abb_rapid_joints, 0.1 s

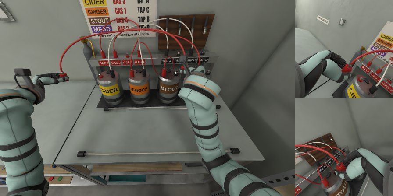R joints 53 10 -13 125 15 -123 144, 584 -179 317, 87 36 -34, 38 -92 1, 17, tips 13 23 104, 18 52 105, 3 53 105. L joints 34 28 20 133 47 -102 126, 558 300 311, 83 -47 -30, -49 -87 2, 18, tips 13 -25 104, 18 -55 105, 3 -55 105. Torso joints 177. Base. Head 0 32. Camera 194 -37 540, 72 2 -70, 0 -100 -3
T_ROB_R: MoveAbsJ [53.2,9.6,-12.9,125.5,15.4,-123.3,144.4], vmax, fine, tool0;
T_ROB_R: g_MoveTo 17.0;
T_ROB_R: Set_thumb [12.7,23.2,104.1];
T_ROB_R: Set_index [17.7,52.4,105.3];
T_ROB_R: Set_middle [3.1,53.1,105.2];
T_ROB_L: MoveAbsJ [34.0,27.6,20.0,132.6,46.5,-101.6,126.3], vmax, fine, tool0;
T_ROB_L: g_MoveTo 18.0;
T_ROB_L: Set_thumb [12.8,-24.5,103.6];
T_ROB_L: Set_index [17.7,-55.0,104.9];
T_ROB_L: Set_middle [3.3,-55.3,104.8];
Set_torso [176.7];
Set_base [0.0,0.0,0.0];
Set_head [0.0,31.9];

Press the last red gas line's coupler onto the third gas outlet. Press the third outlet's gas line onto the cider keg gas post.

T_ROB_R: MoveAbsJ [53.2,9.6,-12.9,125.5,15.4,-123.3,144.5], vmax, fine, tool0;
T_ROB_R: g_MoveTo 2.2;
T_ROB_R: Set_thumb [13.9,37.3,100.1];
T_ROB_R: Set_index [16.7,43.1,101.7];
T_ROB_R: Set_middle [3.7,47.5,103.3];
T_ROB_L: MoveAbsJ [34.0,27.6,20.0,132.6,46.5,-101.5,126.3], vmax, fine, tool0;
T_ROB_L: g_MoveTo 3.0;
T_ROB_L: Set_thumb [14.2,-35.5,100.2];
T_ROB_L: Set_index [17.4,-48.0,102.9];
T_ROB_L: Set_middle [3.5,-51.3,103.2];
Set_base [-0.1,0.1,0.0];
Set_head [-0.1,31.9];
